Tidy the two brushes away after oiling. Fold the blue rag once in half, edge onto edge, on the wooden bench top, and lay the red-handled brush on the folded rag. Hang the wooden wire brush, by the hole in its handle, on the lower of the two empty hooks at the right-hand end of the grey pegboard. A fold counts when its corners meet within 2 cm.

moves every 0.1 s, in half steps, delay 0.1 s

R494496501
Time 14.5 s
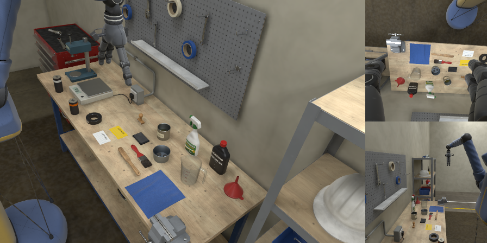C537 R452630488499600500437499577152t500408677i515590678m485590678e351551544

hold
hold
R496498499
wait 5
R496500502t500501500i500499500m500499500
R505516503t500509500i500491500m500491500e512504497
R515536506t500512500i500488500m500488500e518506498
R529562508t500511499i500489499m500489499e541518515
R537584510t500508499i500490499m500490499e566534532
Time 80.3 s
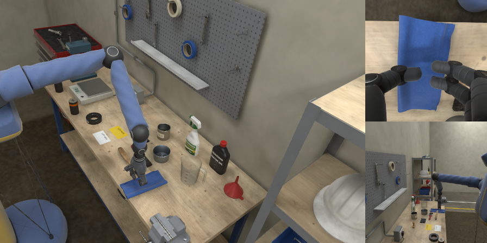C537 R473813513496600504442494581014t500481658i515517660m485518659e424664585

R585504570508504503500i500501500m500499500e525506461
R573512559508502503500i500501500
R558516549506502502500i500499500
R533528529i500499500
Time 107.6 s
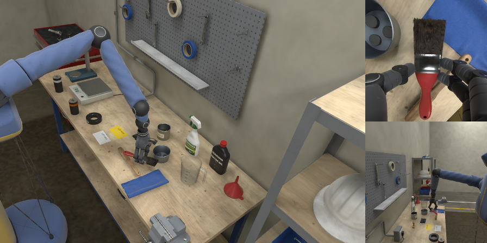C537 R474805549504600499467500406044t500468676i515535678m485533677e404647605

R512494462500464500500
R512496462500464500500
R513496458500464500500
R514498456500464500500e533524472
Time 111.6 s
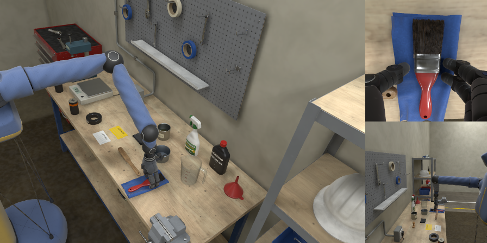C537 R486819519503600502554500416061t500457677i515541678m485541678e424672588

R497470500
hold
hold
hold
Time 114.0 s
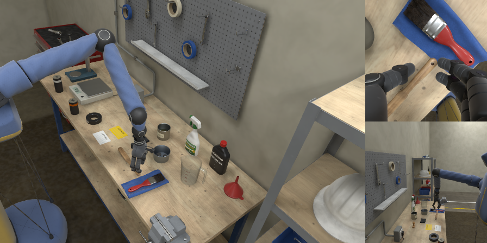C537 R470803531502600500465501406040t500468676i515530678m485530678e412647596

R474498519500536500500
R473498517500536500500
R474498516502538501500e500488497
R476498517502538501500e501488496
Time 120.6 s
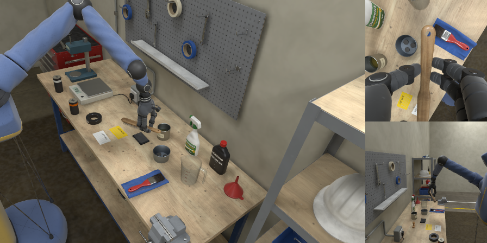C537 R481744550512599501453507412015t500480676i515518678m485517678e385612603

R555406527500466490500e500474480
R555406527500466490500e503474478
R552408527500468490500e507476476
R555408527500468490500e510476473
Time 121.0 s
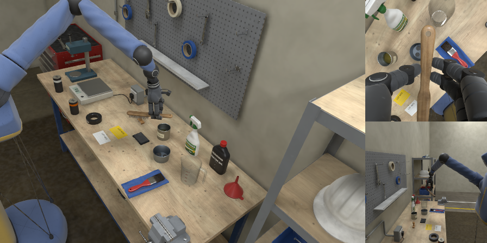C537 R493725556519598504477508403015t500480676i515518678m485517678e382605601

R555408527500466490500e515478469
R553408526500466490500e518478464
R553408526501466491500e522480462
R553406526500466490500e525480459
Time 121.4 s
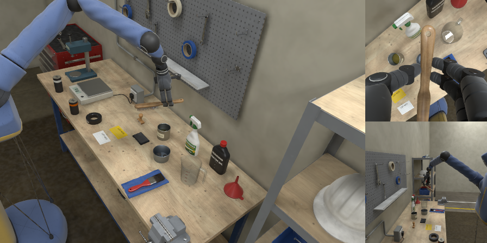C537 R505707562524597508501508400015t500480676i515518678m485517678e382600596

R553406526500466490500t500520492i500483493m500483493e529480457
R553408528500466490500e532482452
R555406527500466490500e536484447
R553408526500466490500e542486441
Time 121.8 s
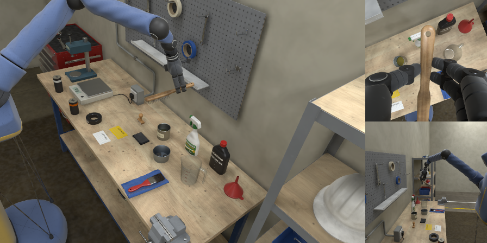C537 R518688568528595514527506404015t500480676i515517677m485517678e386595588

R557410526500466490500e548490436
R561416529501468491500e557500430
R565428529501472491500e565508426
R565444526500478493500e568516426
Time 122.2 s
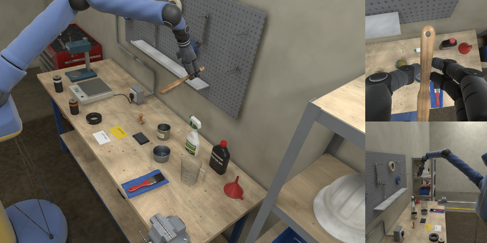C537 R531671574529593520549503413015t500480676i515517677m485517678e393591576

R563458525502482494500
R563466525502486494500
R555474522502488497500
R543484519502492497500
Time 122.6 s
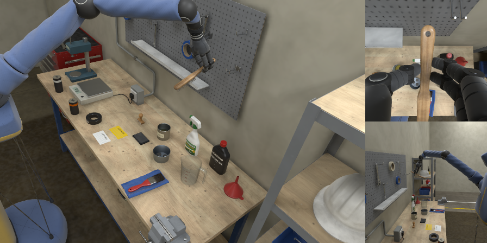C537 R547663580529593524561501420015t500480676i515517677m485517678e409596559

R527490510502496497500
hold
R495494504
hold
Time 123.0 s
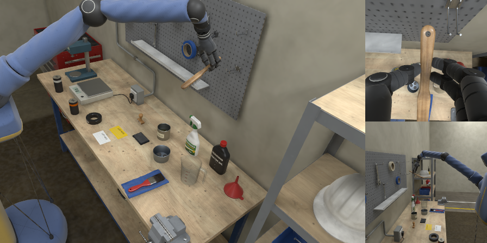C537 R551662581530592525562501422015t500480676i515517677m485517678e413599555

hold
R505502489
R515506479499500502500
R523508472
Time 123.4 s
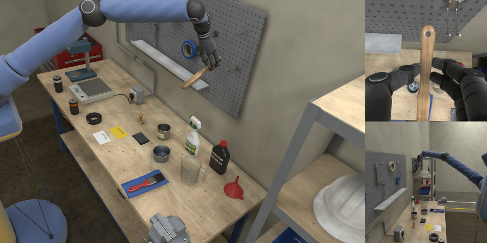C537 R553662579530592525562501421015t500480676i515517677m485517678e416601552

R524508470499500502500e550538433
R523506472499500502500e547536428
R518506478499500502500e549544432
R511510488
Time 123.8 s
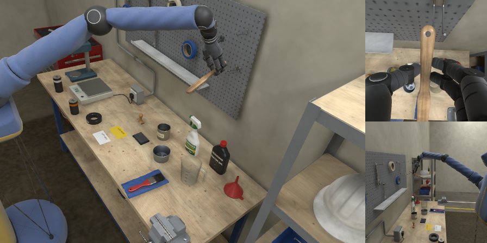C537 R559665574529593524562501421015t500480676i515517677m485517678e421604544

R504514498
R498510503
hold
hold
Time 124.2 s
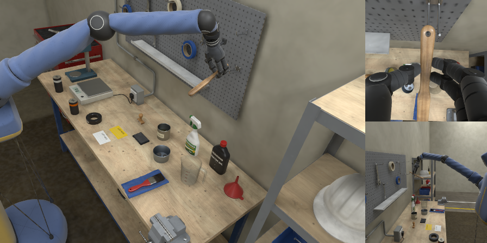C537 R561667573529593524562501421015t500480676i515517677m485517678e425607540

R490498500
hold
R493506503
R493510503
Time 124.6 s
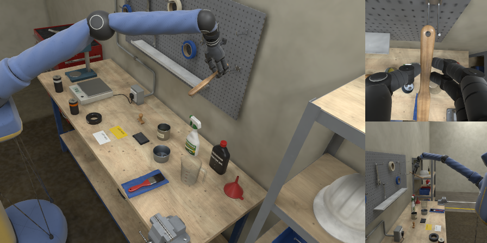C537 R561667573529593524562501421015t500480676i515517677m485517678e425607540

R493512503
R493508503498498499500
R495508504
R495508504
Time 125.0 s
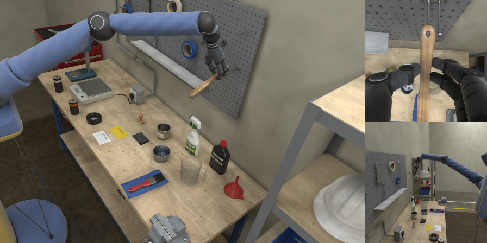C537 R562670574529593524562500422015t500480676i515517677m485517678e425608541

R495510504
R495510504
R495510504
R495510504
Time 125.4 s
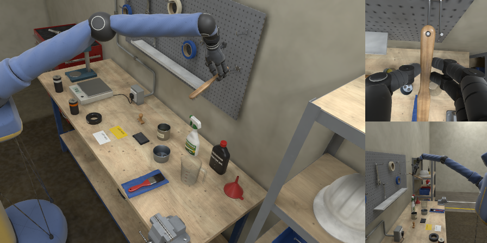C537 R563672574529593524562500422015t500480676i515517677m485517678e425609542

R495510504
R495508504
hold
hold
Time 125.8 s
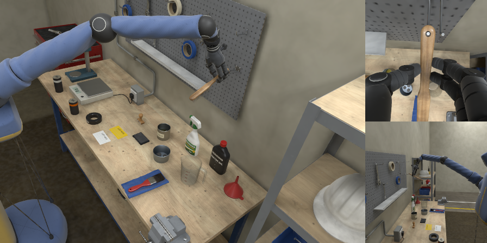C537 R563674575529593524562500422015t500480676i515517677m485517678e426611543

hold
hold
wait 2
R489500502
R486500502
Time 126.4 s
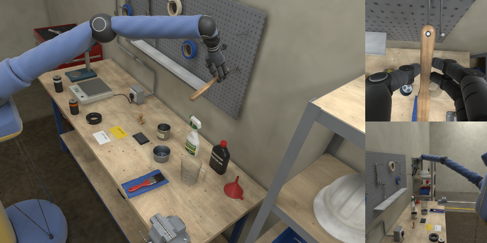C537 R563674575529593524562500422015t500480676i515517677m485517678e426611543

hold
hold
hold
R490502500
R492506501500500500500
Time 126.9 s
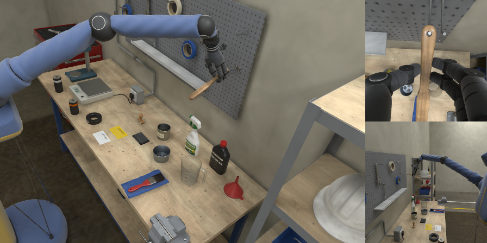C537 R563674575529593524562500422015t500480676i515518678m485517678e425610544

R492510504502500497500
R492512504506500492500
R494516505512500484500
R497520505519498477500
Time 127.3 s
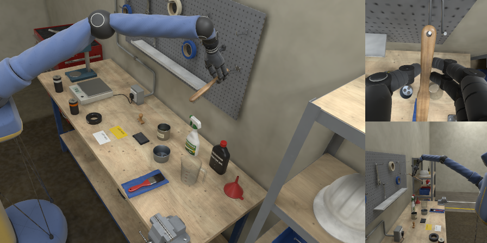C537 R563676576533590527562501421015t500481676i515518677m485517678e420606553

R498524503520498472500
R500524503521500471500t500518492i500481492
R502526504521500471500e485502531
R502526504520500472500e494506518
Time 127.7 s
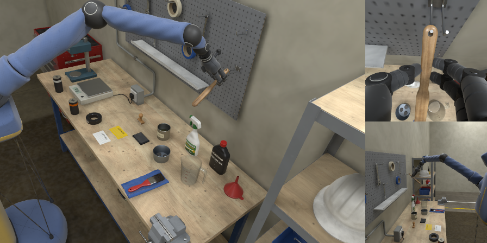C537 R565680578548578540562501422015t500481676i515519677m485517678e413603562

R504524505521500471500e500510514
R505526506522500469500e507518510
R506526509524500470500t500521491i500483494m500484494e515524503
R507524510523500472500e521528498
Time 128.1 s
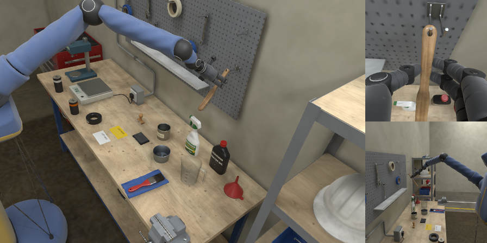C537 R568683580563558551563501422015t500481676i515518677m485517678e410602566

R507522510523500472500e526532494
R507520510521500471500e529544504
R509518511521500471500e531558515
R510518514523500472500e533570523
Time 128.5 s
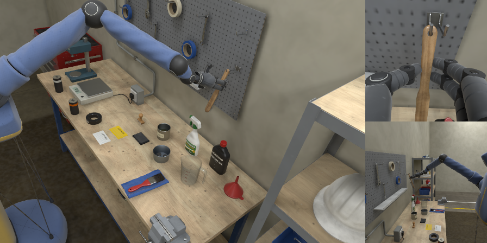C537 R571686582573535559563501422015t500481676i515519678m485517678e413606566

R510516514521500473500e534574522
R511512513520500475500e533564509
R507510510513500482500e528544495
R504506508e520528492
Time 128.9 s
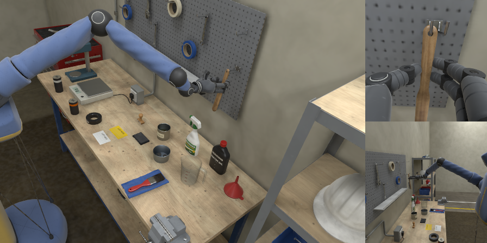C537 R574687585577511563563501422015t500481676i515519678m485517678e417617571

R504504508e516526499
R506502509e513530507
R506504509e512532511
R504504508e509530511
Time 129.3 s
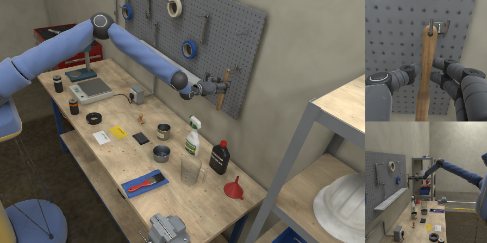C537 R576688586577507563563501422015t500481676i515519678m485518678e418620572

Re508524506
hold
R496502502
hold
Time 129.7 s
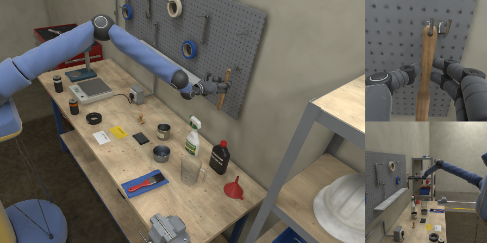C537 R577688587578507563563501422015t500481676i515519678m485518678e418623574

Rt500516493i500486495m500486495
R493504503t500506498i500494498m500495498
R489506502t500499500i500501500m500501500
R489506502t500498500i500502500m500502500
Rt500497500i500502500m500503500
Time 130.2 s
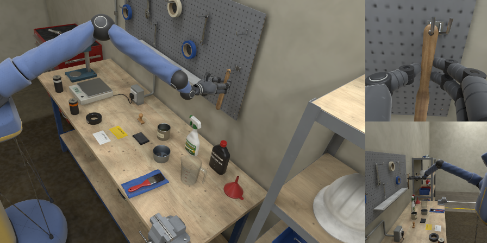C537 R577689587578507563563501422018t500480676i515521678m485519678e418622575

Rt500496500i500503500m500504500
R494494498t500489500i500511500m500512500
Rt500482500i500518500m500519500
Rt500479500i500520500m500522500
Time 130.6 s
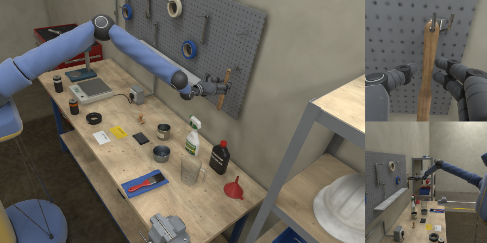C537 R577689587578507563563501422034t500471676i515528678m485527678e417623575

R487496493
R478498487
R470498481
R466496478m500501500
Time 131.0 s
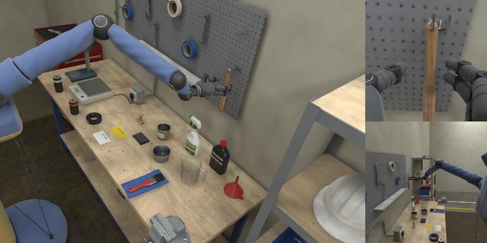C537 R574689585578507563563501422069t500454676i515545678m485545678e417622576

R458498470e505504496
R446504462e506508499
R436506452e505514503
R428510446e508522506
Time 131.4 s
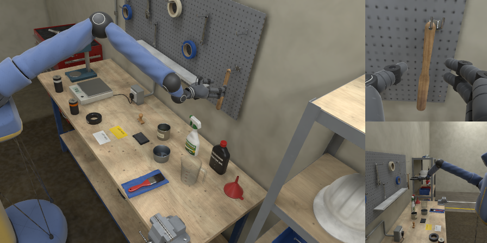C537 R565690578578507562562501422070t500453676i515545678m485546678e415621578

R427508443e513528502
R431508446e518532498
R444508458e522532493
R459504471e523528489
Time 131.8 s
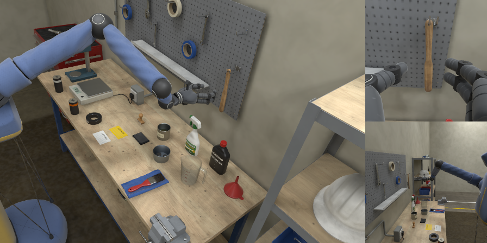C537 R550692565578507562562501421070t500453676i515545678m485546678e415625581

R478502487e519520487
R491498496
hold
hold
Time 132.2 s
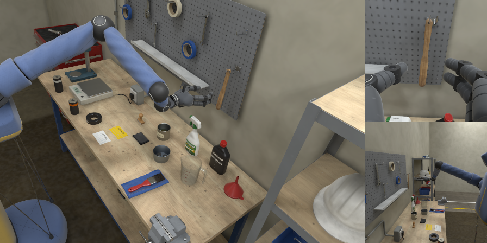C537 R547693564578507562562501422070t500453676i515545678m485546678e416626581

hold
hold
R496496499
R498494499
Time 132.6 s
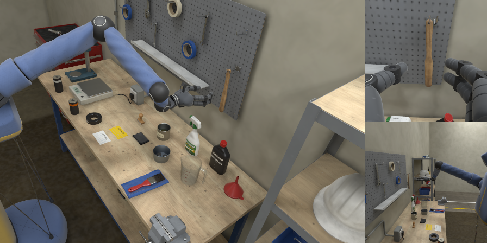C537 R547693564578507563563501422070t500453676i515545678m485546678e416626580

hold
hold
hold
hold
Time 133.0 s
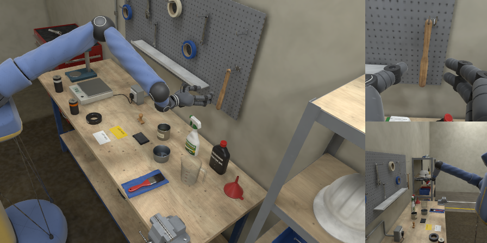C537 R548693563578507563563501422070t500453676i515545678m485546678e416626580

hold
hold
hold
hold
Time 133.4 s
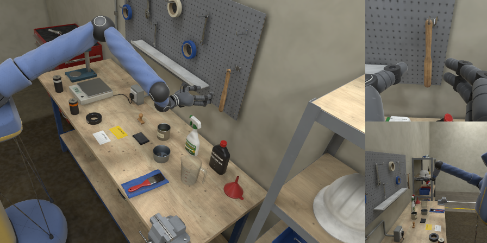C537 R548693564578507563563501422070t500453676i515545678m485546678e416626580

hold
hold
hold
hold
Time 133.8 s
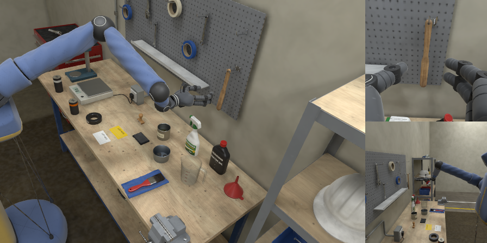C537 R548693564578507563563501422070t500453676i515545678m485546678e416626580

hold
hold
hold
hold
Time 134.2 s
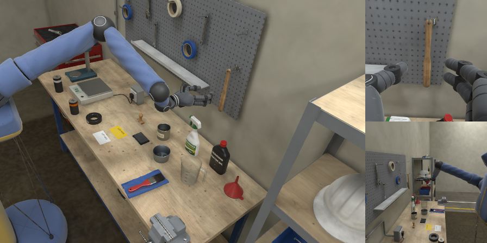C537 R548693564578507563563501422070t500453676i515545678m485546678e416626580

hold
hold
hold
hold
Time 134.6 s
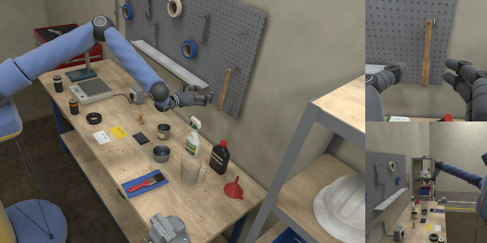C537 R548693564578507563563501422070t500453676i515545678m485546678e416626580

hold
hold
hold
hold
